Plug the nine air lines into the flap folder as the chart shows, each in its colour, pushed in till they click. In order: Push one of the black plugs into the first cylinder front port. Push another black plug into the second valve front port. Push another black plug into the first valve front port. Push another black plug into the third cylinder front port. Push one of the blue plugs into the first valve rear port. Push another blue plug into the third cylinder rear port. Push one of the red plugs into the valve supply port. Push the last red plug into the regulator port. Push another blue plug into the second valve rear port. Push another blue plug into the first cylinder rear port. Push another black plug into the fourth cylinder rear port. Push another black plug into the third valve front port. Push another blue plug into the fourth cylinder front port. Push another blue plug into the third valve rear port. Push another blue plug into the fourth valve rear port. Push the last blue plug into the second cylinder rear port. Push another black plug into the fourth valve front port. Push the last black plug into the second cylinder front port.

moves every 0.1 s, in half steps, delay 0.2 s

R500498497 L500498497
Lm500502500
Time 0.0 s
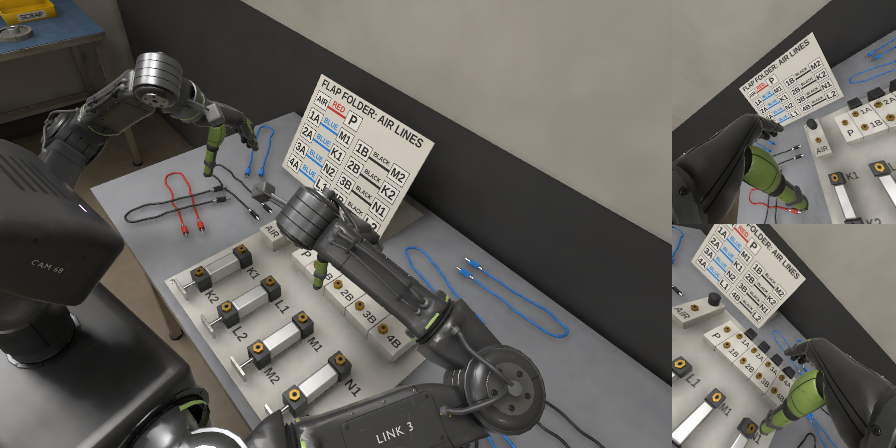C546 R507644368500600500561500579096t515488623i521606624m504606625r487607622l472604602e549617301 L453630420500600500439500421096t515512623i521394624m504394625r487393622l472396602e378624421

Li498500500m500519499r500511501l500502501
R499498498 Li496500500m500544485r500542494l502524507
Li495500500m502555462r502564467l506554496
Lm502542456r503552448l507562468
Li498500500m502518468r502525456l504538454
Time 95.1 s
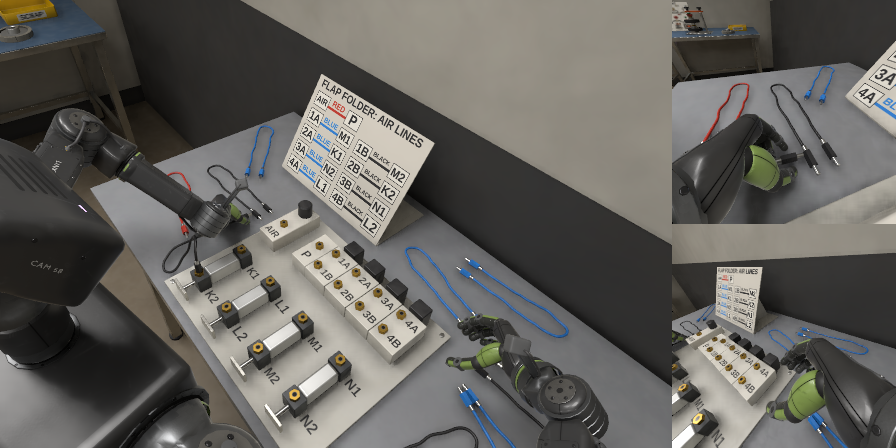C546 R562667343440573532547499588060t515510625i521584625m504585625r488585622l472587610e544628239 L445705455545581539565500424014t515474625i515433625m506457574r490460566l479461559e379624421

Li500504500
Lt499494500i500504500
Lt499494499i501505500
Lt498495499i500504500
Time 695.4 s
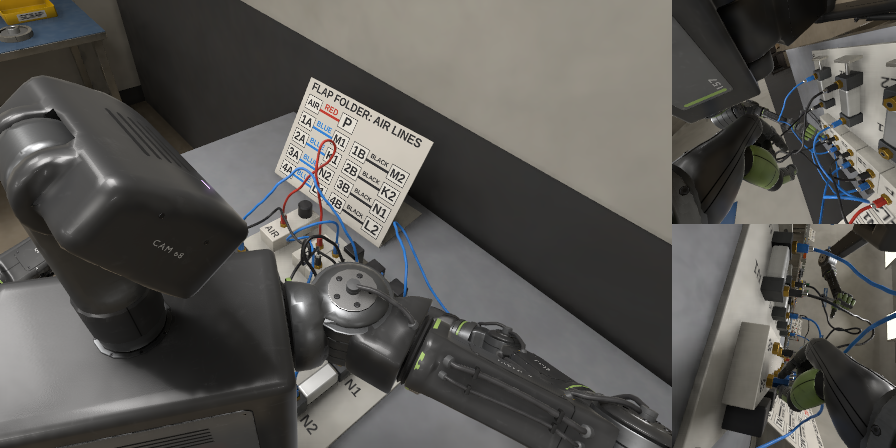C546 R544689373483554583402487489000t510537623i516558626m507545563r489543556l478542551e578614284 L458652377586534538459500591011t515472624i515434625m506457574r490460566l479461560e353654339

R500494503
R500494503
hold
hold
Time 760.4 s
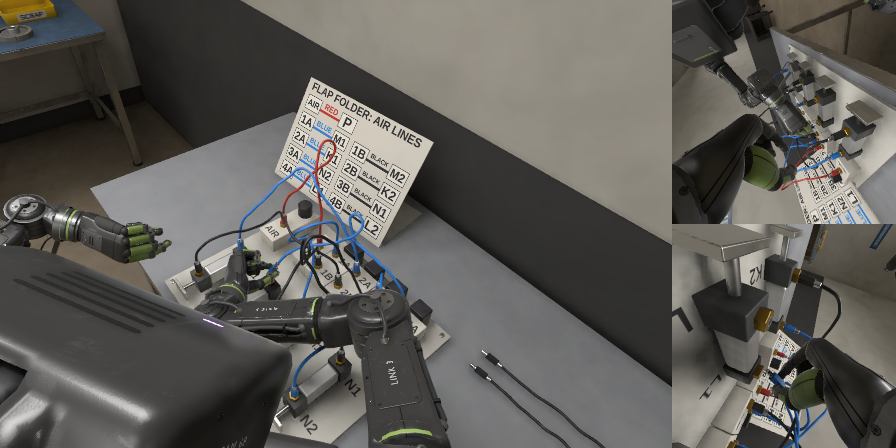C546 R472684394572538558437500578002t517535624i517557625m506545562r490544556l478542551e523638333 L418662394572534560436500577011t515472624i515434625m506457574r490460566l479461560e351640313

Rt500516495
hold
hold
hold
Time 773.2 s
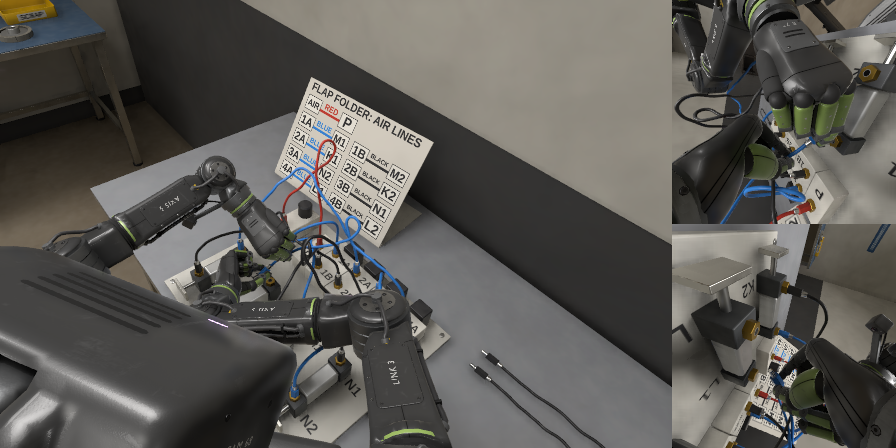C546 R468682391570542558436500577002t515535624i516557626m506545562r490544556l478542551e522638333 L481675397551582526455500589000t515460625i517448626m507456565r490459558l479460553e402636350

Rt503528488i506472486e485462510 Ll500499499
Rt503531486i506470484 Lm500499499r500499499l500499499
Rt503530487i506471485 Lr500498499
Rt501521492i504478490
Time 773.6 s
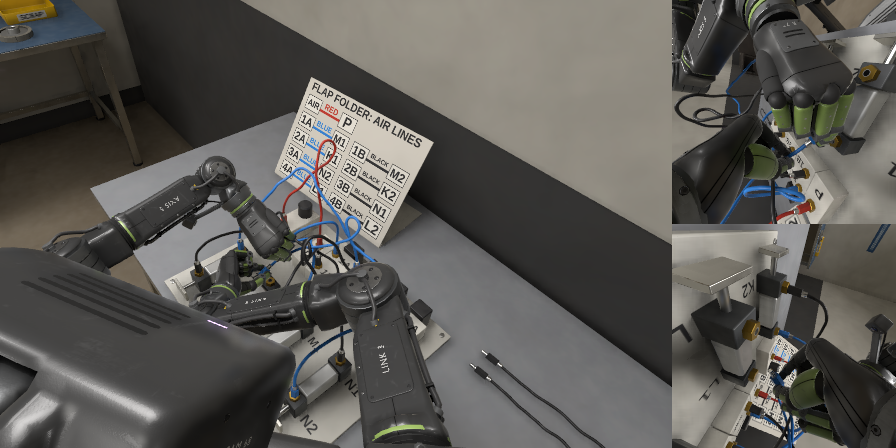C546 R468682391570542558436500577001t515535624i516557625m506545562r490544556l478542551e519627336 L481675397551582526455500589000t515460625i517448626m507455563r490458556l478459551e402636350

Rt501515495i503484494
hold
L501494497
R504496499498500501500 L499488496
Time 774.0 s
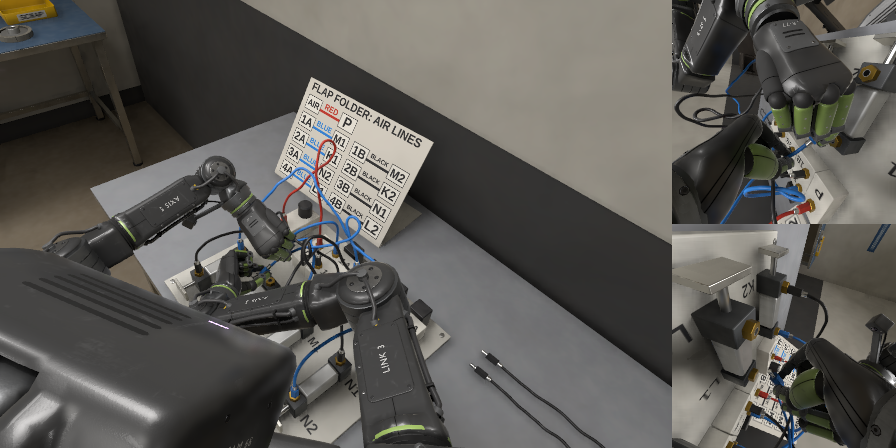C546 R468682391570542558436500577002t515535624i517557626m506545562r490544556l478542551e519627336 L481675397551582526455500589000t515460625i517448626m506455563r490457555l478458551e402636350

R504494500499500503500e509512496 L496482495501500497500
R504494500 L496480495
R506498500e511516496 L496482495501502497500
R504498500498500501500 L496482495
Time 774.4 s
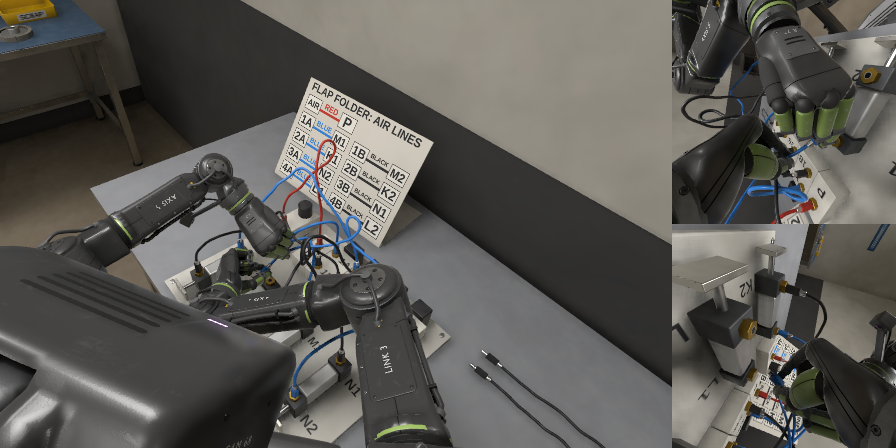C546 R469681391569543558436500577002t515535624i517558626m506545562r490544556l478542551e520628336 L480673397552581526455500589000t515460625i517448626m506455563r490457555l478458551e401636350

R504498500t502517495i502482493e509516496 L495480493
R503498501499500503500 L495478493501500497500
R504502500t504520493i503479491e510520494 L495480493501502497500
R504502500t504523491i504478490 L495480491501502497500
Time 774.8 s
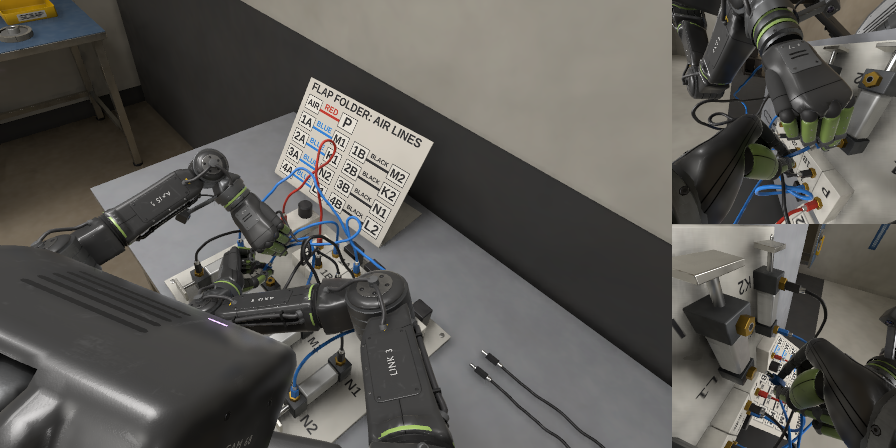C546 R469681392569544557436500577002t514535625i516557626m506545562r490544556l478542551e522631335 L478670396553581526456500590000t515460625i517448626m506455563r490457555l478458551e399635350

R504504499498498501500t505526489i504475488e509518495 L495480491503502497500
R504504499t507529487i502473486 L495480491503502497500
R504506499499500503500t509531485i504472484e508520493 L496478491501502497500
R504506499t510531485 L496476491501502497500
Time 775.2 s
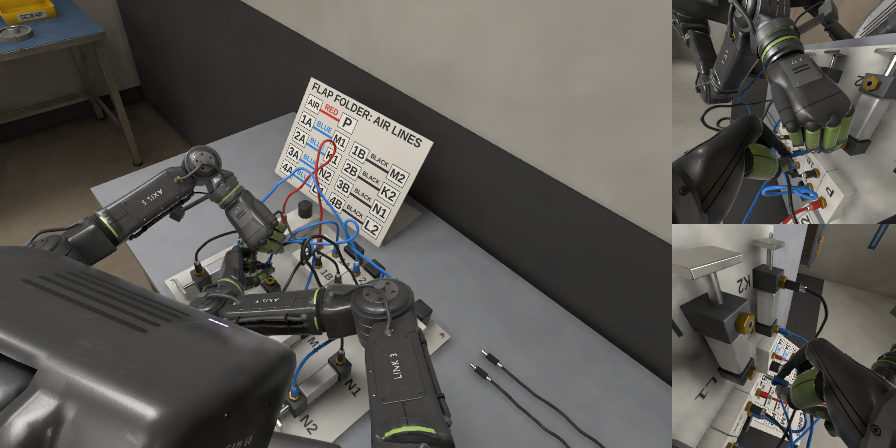C546 R470681393569545557436500577000t511536624i517555625m506545562r490544556l478542551e524634335 L477667395555579526457500590000t516460625i517448626m506455563r490457555l478458551e396634350

R506510498496500501500i506473485e505520492 L495476491502504495500
R506510498t509528486 L496478489
R505512496e503520492 L496478491501502497500
R503512497
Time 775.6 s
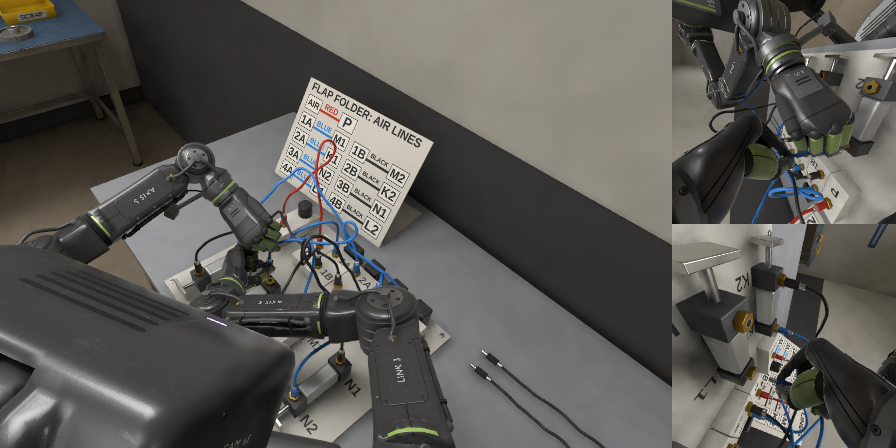C546 R470681393568546557436499577000t512538623i517553624m506545562r490544556l478542551e525637333 L475664394558577526459500591000t516460625i517449626m506455563r490457555l478458551e394634349

Rt504523489i504480489
Rt505524489i504478488
Rt506525488i505477487
Rt506525488
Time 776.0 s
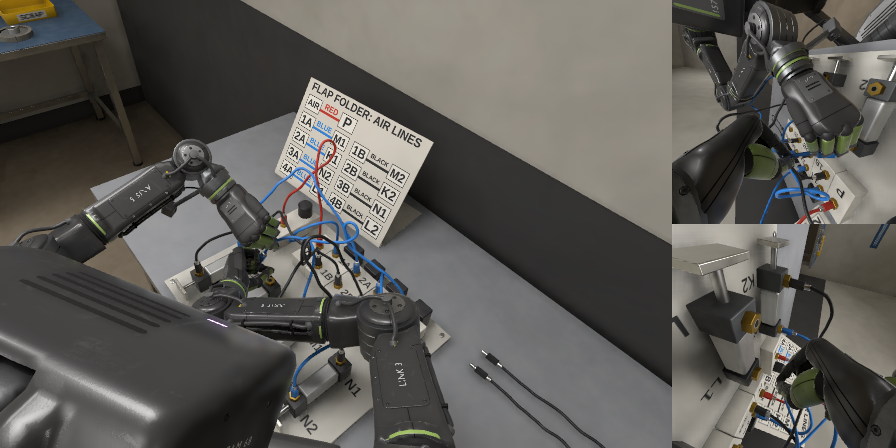C546 R471683393568546557436500577000t512542622i517549623m506545562r490544556l478542551e526639332 L475661393559576526460500592000t516460625i517448626m506455563r490457555l478458551e393634349

Rt507525488
Ri505477487
hold
hold
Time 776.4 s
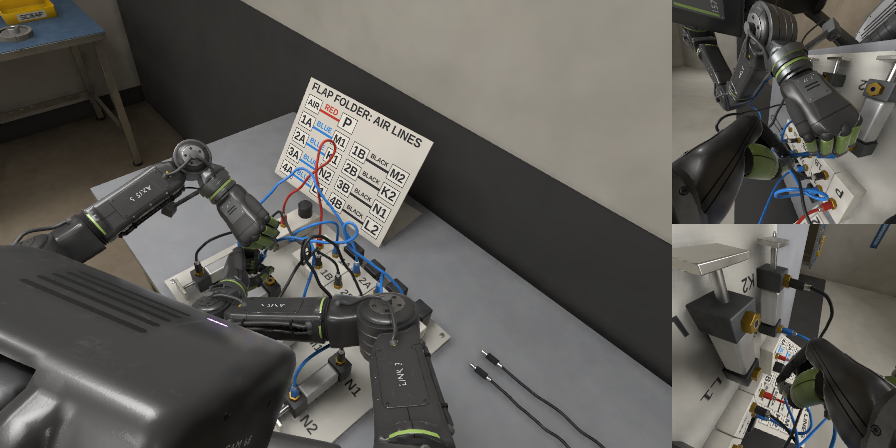C546 R471683393568546557436500577000t511543622i517549623m506545562r490544556l478542551e526639332 L475661393559577526460500592000t516460625i517448626m506455563r490457555l478458551e393634349

R495496491499502503500t507523490i504479489m500500501r500499501l500500501
R486496486497504503500t506511496i502491496m500500504r500498503e487516494 L503498497
R481496484497504503500t504497501i499505501m500499509r500499505l501498504 L506500498499502503500
R482496486499504503500t504490502i498512502m500499507r500498506l501497507e481520490 L508504499498504507500
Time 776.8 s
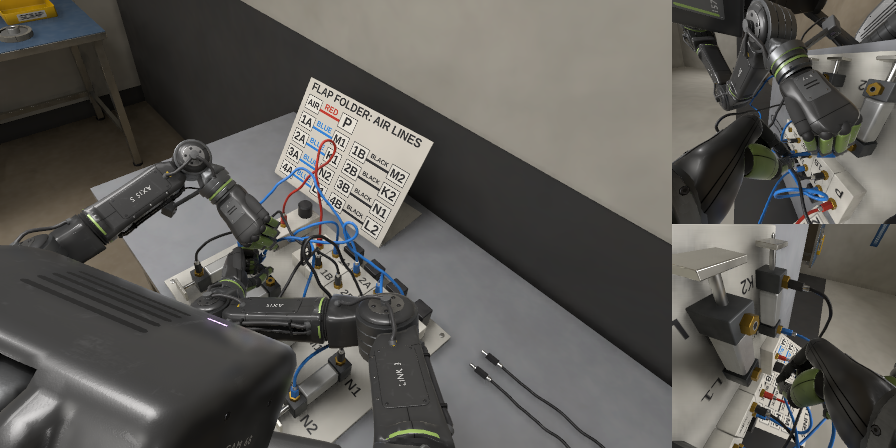C546 R470683392568547556437500577000t511543622i517549623m506545563r490543556l478542551e525639332 L475662393559577526460500592000t516460625i517448626m506455563r490457555l478458551e393634349

R482496486499504503500t502490502i498511502m500500506r500499504 L511504500497506510500
R483498485499502503500t501492501i498509501m500499504e481518490 L511506500497506510500
R483496485499502503500t500494500i499506500m500500503r500500502l500500502 L509506501497506510500
R483496485497504503500t500495500i499505500e481518490 L509504501497504508500
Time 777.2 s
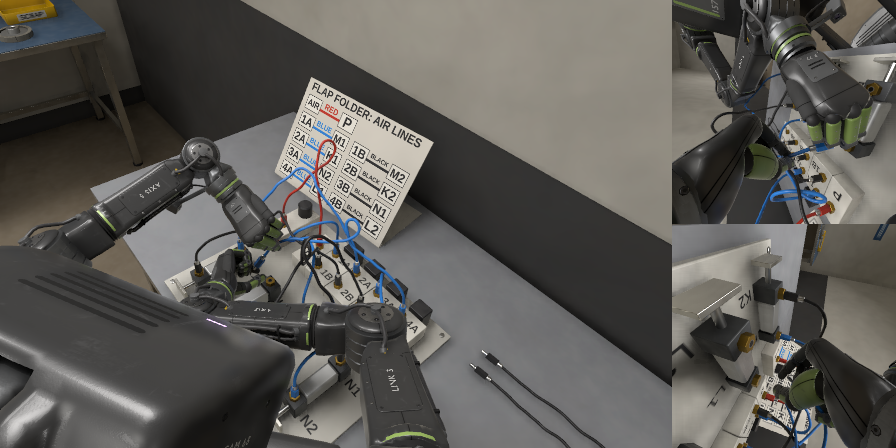C546 R465683389569550553439500579004t515534624i516560626m506544572r490541562l479539558e521643331 L476663394556580522463500593000t516460625i517448626m506455563r490457555l478458551e396632350

R481494484498504505500t500495500i499505500r500500502 L510506498497504508500
R483496485499504503500i500504500r500500502 L508506499497506510500
R490498491 L510504498497506510500
Ri500501500r500499501 L510506498497504508500
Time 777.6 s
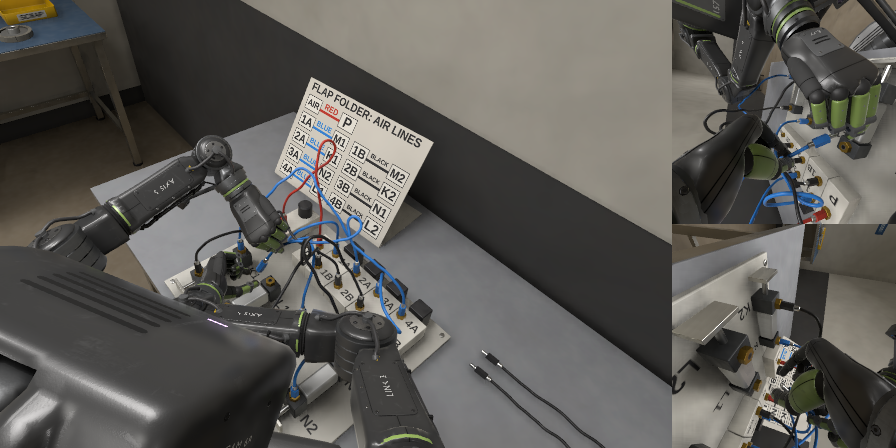C546 R461683387569553550441500581012t515528624i515566625m506544574r490541564l479539559e517647329 L478665394551584518467500594000t516460625i517448626m506455563r490457555l478458551e402631352

L506504498500502504500
L504498499
L501496497
hold
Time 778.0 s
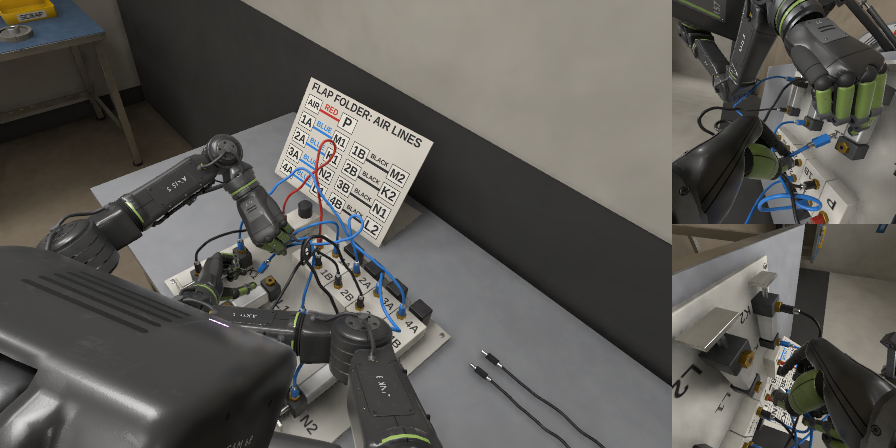C546 R460683386569553550442500581014t515527624i515567625m506544574r490540566l479539559e516647328 L479667394548586515469500595000t516460625i517448626m506455563r490457555l478458551e407629353

hold
hold
R498496479500496500500e505514492
R494496462502490499500t500501500i500499500e511528485
R492496456502488499500t501505499i501495499m500500499r500500499l500500499
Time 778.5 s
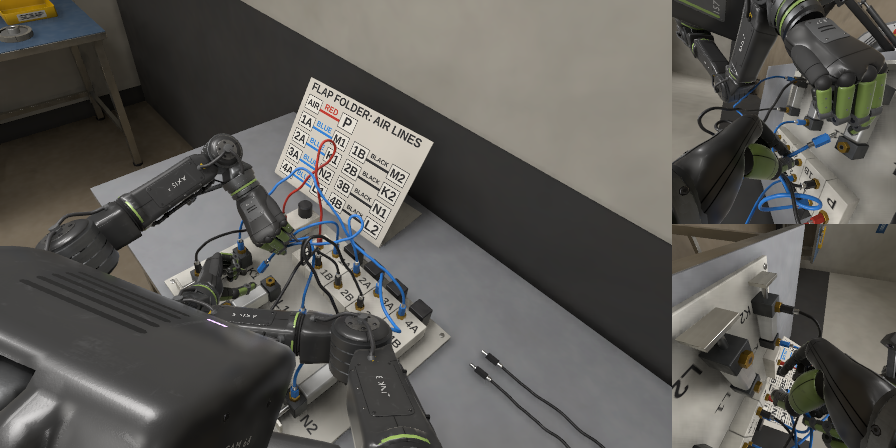C546 R460683386569552550442500581014t515527624i515567625m506544574r490540566l479539559e516647328 L479666394548586516469500595000t516460625i517448626m506455563r490457555l478458551e407629353

R490496457502488499500t501500500i499500500m500499500r499500500l500500501e508524486
R490496457501490497500t500504499i500496499l501500500e505530479 L495500498506498487500
R490498459501490497500t500498501i500502501m500500501r500500501l500500501e504532477 L490504497511496474500
R490496459501488497500t500503500i501497500m500500499r501500500l500500499 L485506495512494470500
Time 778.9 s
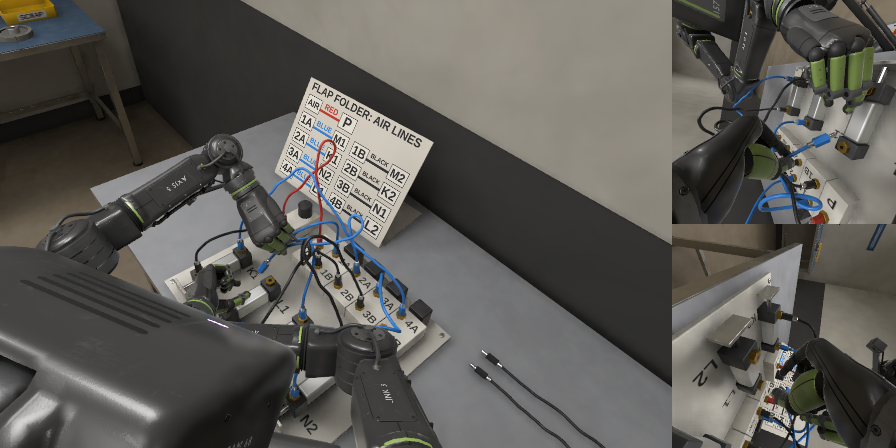C546 R458682378565552556435500576010t515529624i516564625m506544574r490540565l479539559e518653325 L479666394548586516469500595000t516460625i517448626m506455563r490457555l478458551e407629353

R491496461501490497500t501507498i501493498m500500497r500500497l500500498e505520485 L487504494514492469500
R496498474502494499500t500499500i499500500m500500501r500501500l501500500 L490504495514492469500
Rm500500501r500500501l500500501 L492506495514494469500
L492506495514494469500
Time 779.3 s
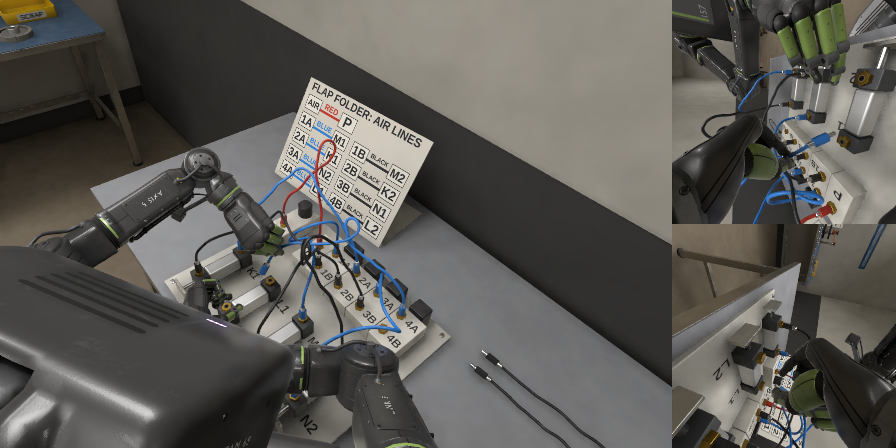C546 R455682370561550561429500570007t515531624i516562625m506543573r490540565l479539559e519658321 L477667394564573526465498594000t516460625i517448626m506455563r490457555l478458551e395637349

R502498499 L490506495514494469500
Ri500501500 L490506495514494469500
L490506495513494472500
L494502496509496484500
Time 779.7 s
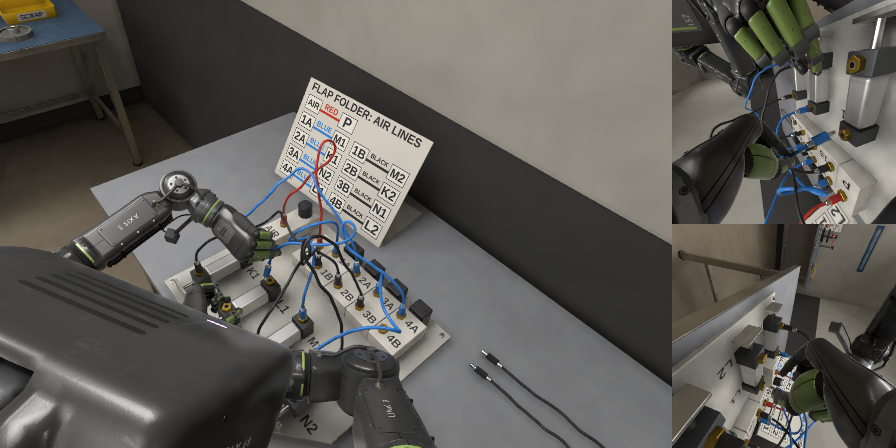C546 R455682369560550562428500570011t515528624i515565625m506543574r490540566l478539560e519659321 L475668394577553535460497591000t516460625i517448626m506455563r490457555l478458551e387645341

hold
hold
L504498499500500500500
L501498497
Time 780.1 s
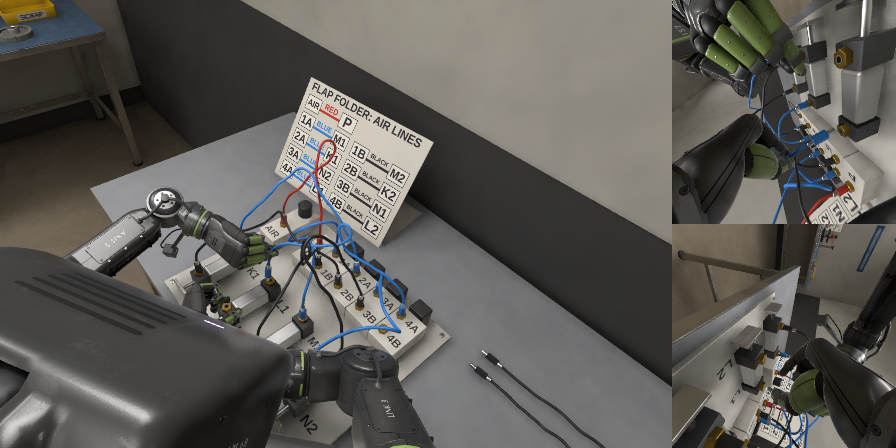C546 R455682368560550562428500570011t515528624i515565625m506543574r490540566l478539560e519659321 L474669394582540541457497590000t516460625i517448626m506455563r490457555l478458551e383650337

hold
hold
hold
hold
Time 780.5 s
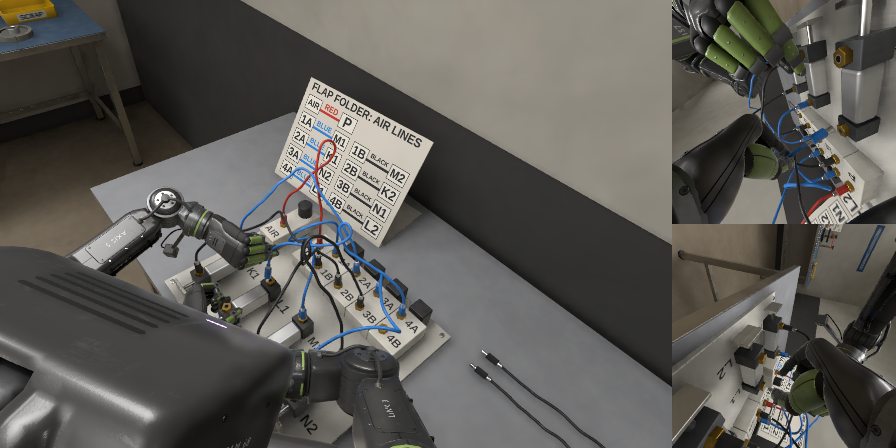C546 R455682369560550562428500570011t515528624i515565625m506543574r490540566l478539560e519659321 L474669394582540541457497590000t516460625i517448626m506455563r490457555l478458551e383650337

hold
hold
hold
Re500480517
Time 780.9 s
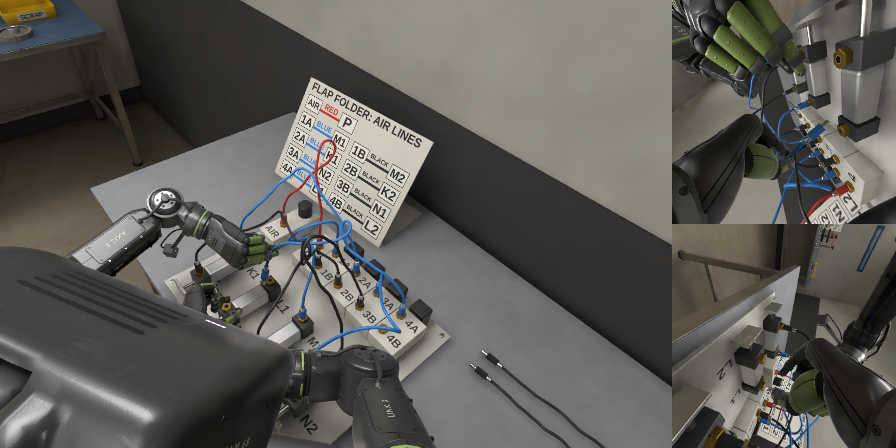C546 R455682369560550562428500570011t515528624i515565625m506543574r490540566l478539560e519659321 L474669394582540541457497590000t516460625i517448626m506455563r490457555l478458551e383650337

Re499454535
R499496498e496438540
Re491434538
Re490434534
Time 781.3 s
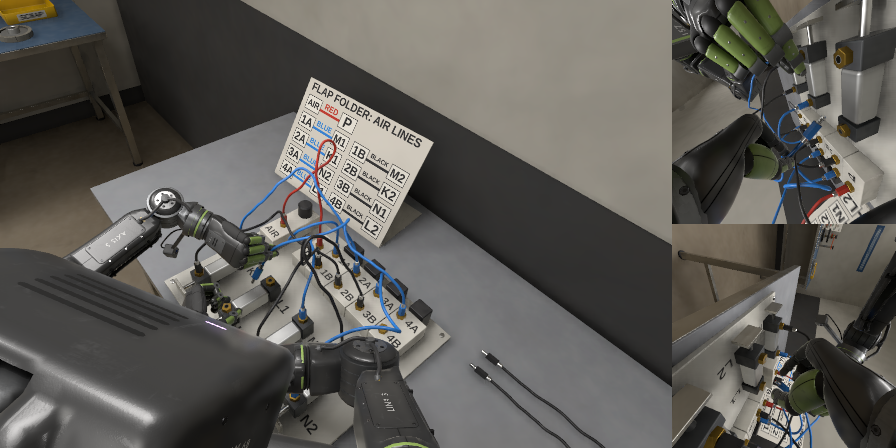C546 R455682368561550562428500570011t515528624i515565625m506543574r490540566l478539560e519654324 L474669394582540541457497590000t516460625i517448626m506455563r490457555l478458551e383650337

Re486434531
Re483432528
Re486448518
R504496499
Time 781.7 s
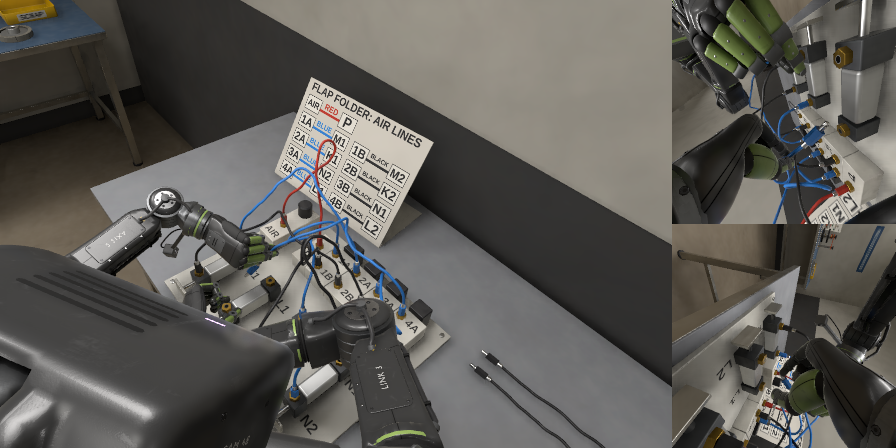C546 R455682369560550562428500570011t515528624i515565625m506543574r490540566l478539560e517640332 L474669394582540541457497590000t516460625i517448626m506455563r490457555l478458551e383650337

hold
hold
R501498497
hold
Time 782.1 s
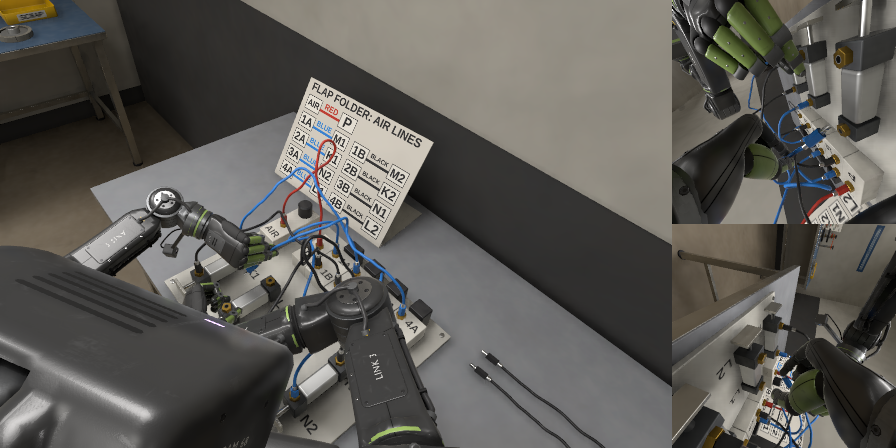C546 R455682369561550562428500570011t515528624i515565625m506543574r490540566l478539560e515633334 L474669394582540541457497590000t516460625i517448626m506455563r490457555l478458551e383650337

hold
L508496499494496511500
L513494499485494523500
L517492500482492526500
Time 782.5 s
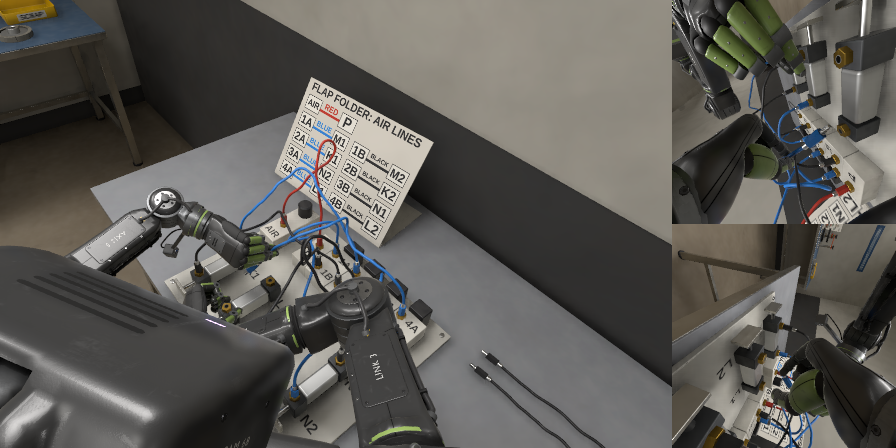C546 R455682369561550562428500570011t515528624i515565625m506543574r490540566l478539560e515633334 L474669394582540541457497590000t516460625i517448626m506455563r490457555l478458551e383650337

R502496499t500501500i500499500 L516494498483492528500
R499490509502502499500t501505499i501495499m500500499r500500499l501500499e497506499 L516494498485492527500
R499480520503506497500t500504500i500497500m499500500r500501500l501500500e498514494 L515494501484492525500
R501476523503506497500t501507498i501493498r500500499l500500499e497518493 L515494501482492526500
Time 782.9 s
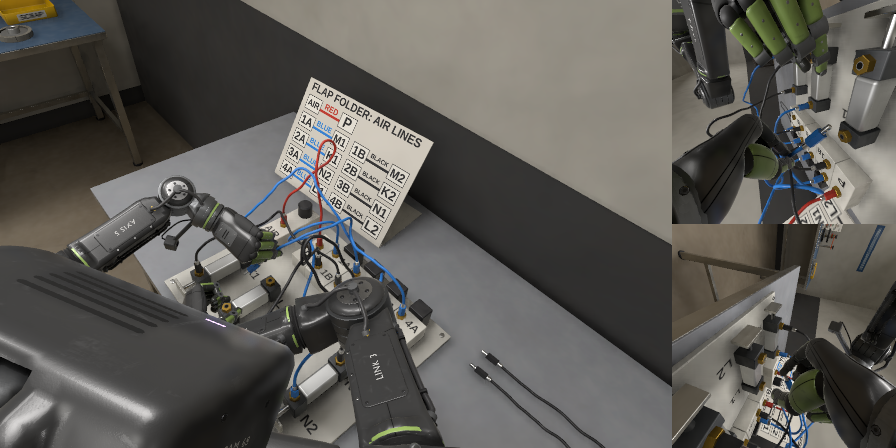C546 R455682369560550562428500570011t515528624i515565625m506543574r490540566l478539560e515633334 L476669395571559539452499588000t515460625i517448626m506455563r490457555l478458551e386644342

R501476523503506497500t500502501i500498501m500500501r500500501l500500501e498518494 L517492500482494526500
R502478523503506497500t500503499i500496499m501500500r499500500l500501500e495518493 L517496500483494528500
R501474523505506496500t500510497i501489496m500500497r500500497l500501498e493518492 L517494500486492525500
R501474523505506496500t499501499i500497499m500501500r500501500l500500499e491516493 L510492498493494516500
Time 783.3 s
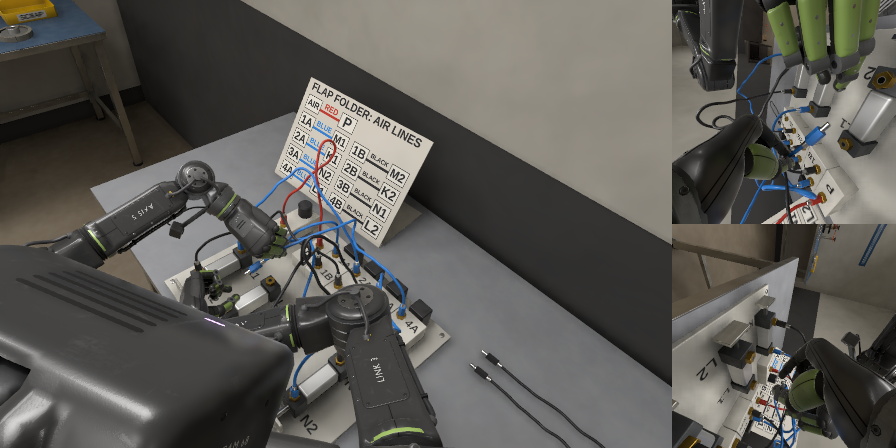C546 R455678374564547560432501573002t516534623i516559624m506543574r490540566l479539559e515637333 L479669395555576534447501585000t515460625i517448626m506455563r490457555l478458551e392638347

R500478522503506497500t500507498i501493498m500500498r500500498l500500499e491516493 L503498497
R501476523504506499500t499497503i499504503m500500502r500500502l500499502e490514491
R500478522504506499500e490514491
R501486513t500500501i500501500r500500501l500500501
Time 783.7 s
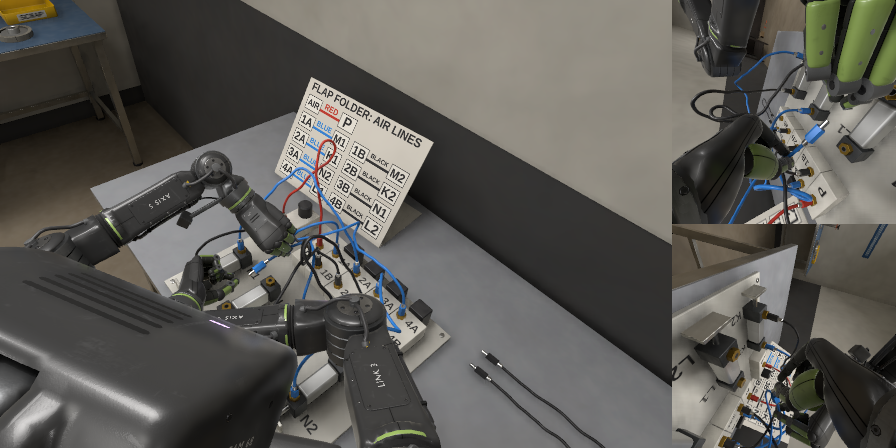C546 R455672379569544558435501576000t515538622i517553623m506544573r490541565l479539558e513640332 L480669395544585530444500583000t515460625i517448626m506455563r490457555l478458551e397634350

Rt500499500i500501500
R503496497502500499500
R503498497
hold
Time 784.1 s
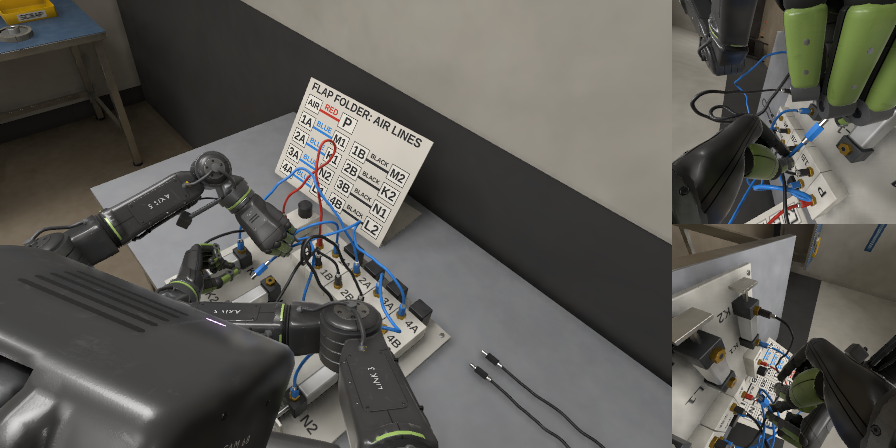C546 R455670383571543556437500578000t515538624i516555624m506543574r490540566l478539559e511642330 L480669395544585530444500583000t515460625i517448626m506455563r490457555l478458551e397634350

hold
hold
L501498497498500501500
hold
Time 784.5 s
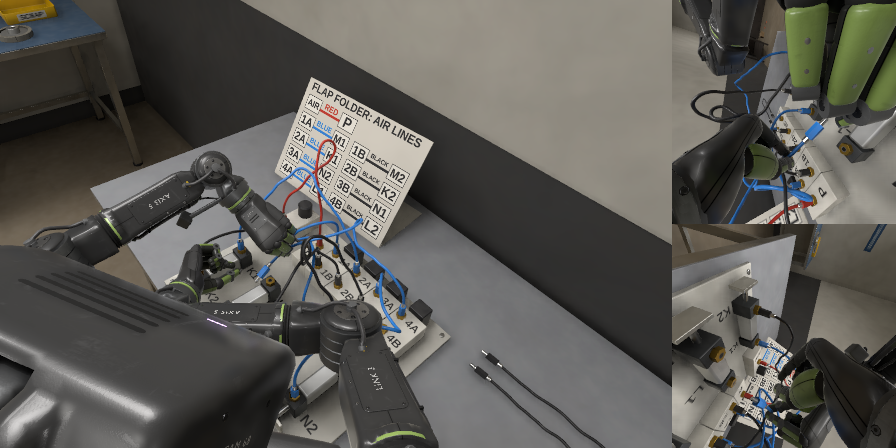C546 R455670383571542557438500578000t515536624i516556625m506543574r490540566l478539559e511642330 L480669395544585530444500583000t515460625i517448626m506455563r490457555l478458551e397634350

hold
hold
hold
hold
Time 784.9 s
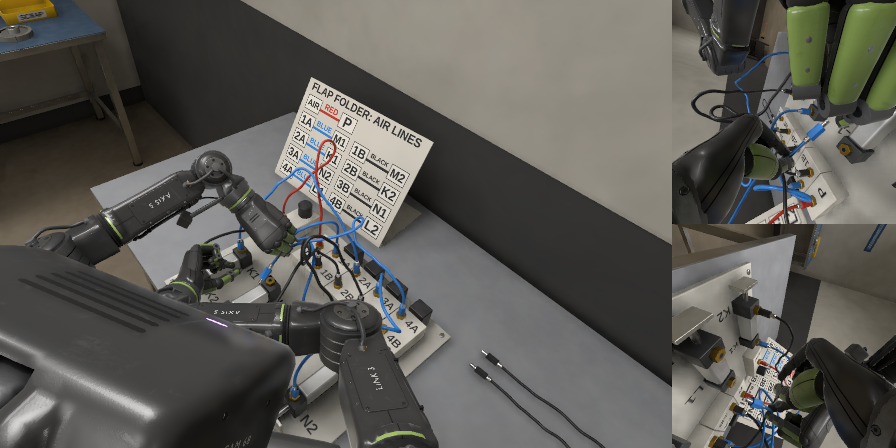C546 R455670383571542557438500578000t515536624i516556625m506543574r490540566l478539559e511642330 L480669395544585529444500583000t515460625i517448626m506455563r490457555l478458551e397633350

hold
hold
hold
hold
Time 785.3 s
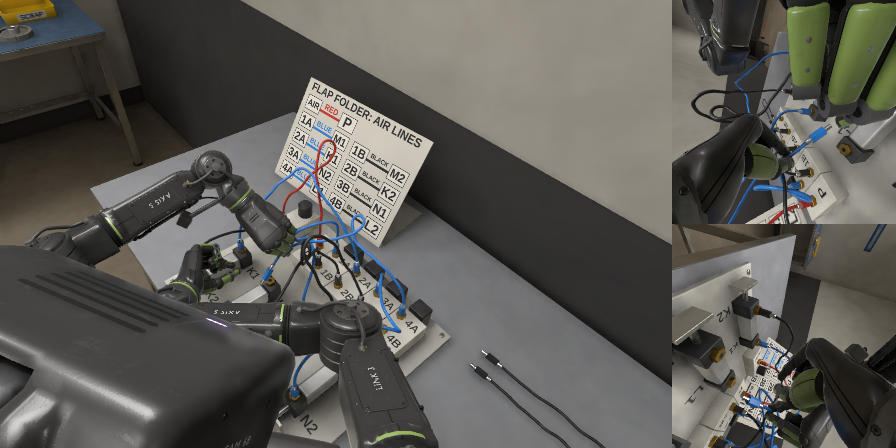C546 R455670383571542557438500578000t515536624i516556625m506543574r490540566l478539559e511642330 L480669395544585529444500583000t515460625i517448626m506455563r490457555l478458551e397633350

hold
hold
hold
R513504495500498500500e517518493
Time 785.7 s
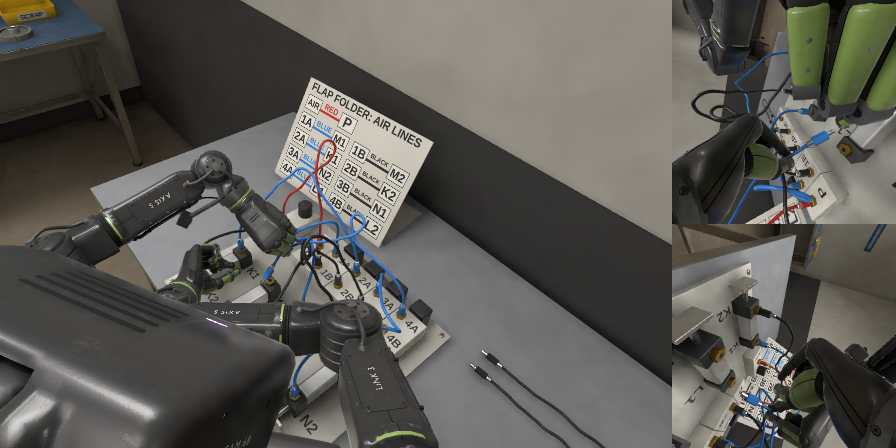C546 R455670383571542557438500578000t515536624i516556625m506543574r490540566l478539559e511642330 L480669395544585529444500583000t515460625i517448626m506455563r490457555l478458551e397633350

R526510490499496503500e532532490
R532512490497494503500
R530510495
R529510497499496503500
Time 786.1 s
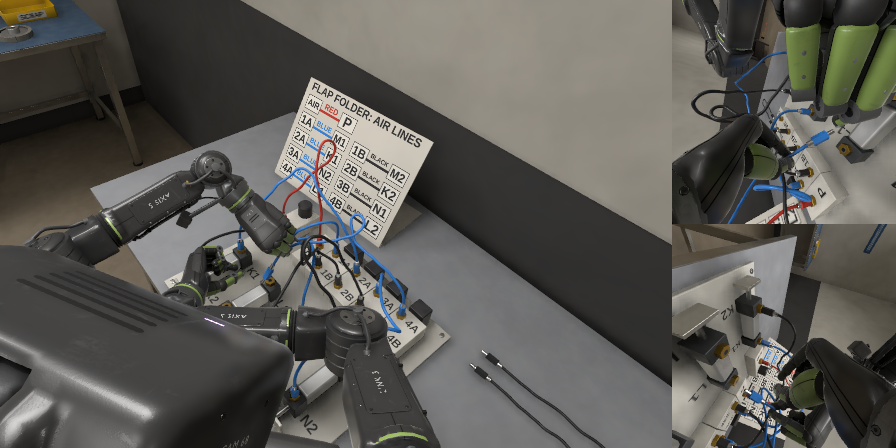C546 R457671382570543557436500577000t515536624i516556625m506543574r490540566l478539559e515645329 L480669395544585529444500583000t515460625i517448626m506455563r490457555l478458551e397634350

R526510501499496503500
R526510505
R525508510
R523506515
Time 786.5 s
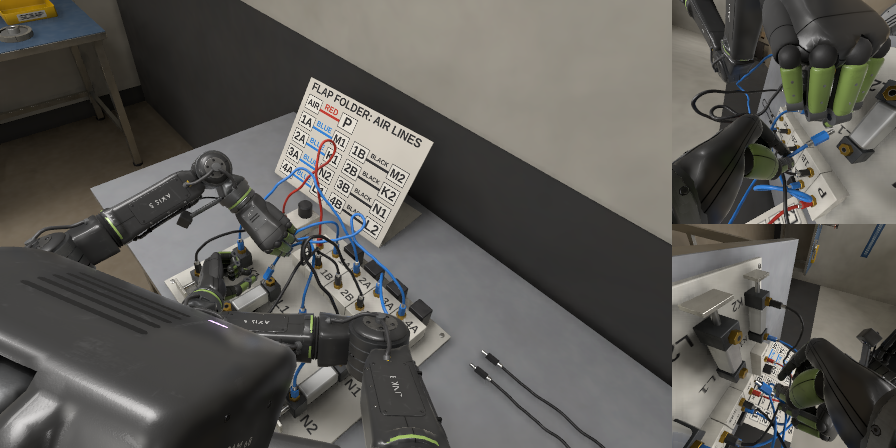C546 R463674382567545559434500575000t515536624i516556625m506543574r490540566l478539559e523647329 L480669395544585529444500583000t515460625i517448626m506455563r490457555l478458551e397634350

R521504515500500500500
R513502510
R505500502
hold
